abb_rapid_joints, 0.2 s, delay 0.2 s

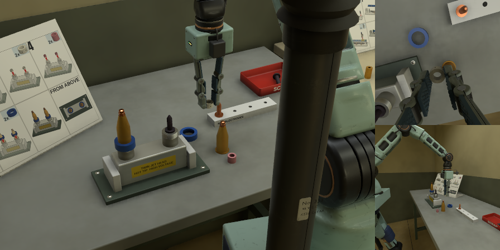R joints -9 36 -3 91 3 54 -7, 561 70 141, -1 1 -100, 22 -98 -1, 23. Torso joints 405. Base. Camera -476 335 775, 82 -17 -55, -21 -98 -2
MoveAbsJ [-9.2,35.7,-2.8,90.7,2.6,54.4,-7.2], vmax, fine, tool0;
g_MoveTo 22.7;
Set_torso [404.5];
Set_base [0.0,0.0,0.0];

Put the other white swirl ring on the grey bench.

MoveAbsJ [-6.1,45.0,-2.6,89.6,2.8,45.7,-10.3], vmax, fine, tool0;
g_MoveTo 13.7;
